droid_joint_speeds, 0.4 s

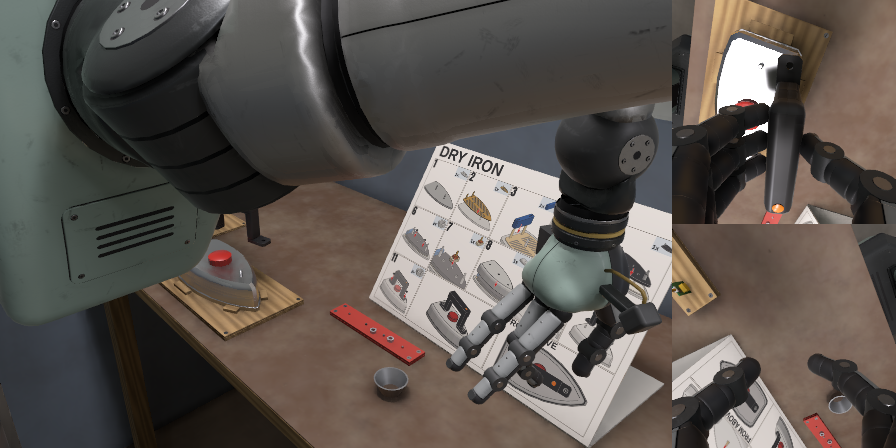R joints 126 63 -133 134 -72 4 1, 380 -310 178, 0 0 -100, -90 43 0, 36, tips 0 -28 145, 23 102 130, 0 26 146, -23 102 129. L joints 117 71 -124 133 -78 0 -16, 372 335 164, 0 0 -100, 97 26 0, 20, tips 0 20 144, 23 -18 146, 0 -19 147, -23 -19 147. Torso joints 772. Base. Camera -77 -509 550, 58 69 -43, 76 -65 -1

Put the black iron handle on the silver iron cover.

[0.00, 0.00, 0.00, 0.00, 0.00, 0.00, 0.00, 0.71, 0.000, 0.000, 0.000, 0.000, 0.000, 0.000, 0.000, 0.000, 0.000, 0.000, 0.000, 0.000, -0.01, 0.09, 0.03, 0.32, -0.05, -0.07, -0.31, 0.95, 0.000, 0.000, 0.000, 0.000, 0.000, 0.000, 0.000, 0.000, 0.000, 0.000, 0.000, 0.000, 0.000, 0.000, 0.000, 0.000]
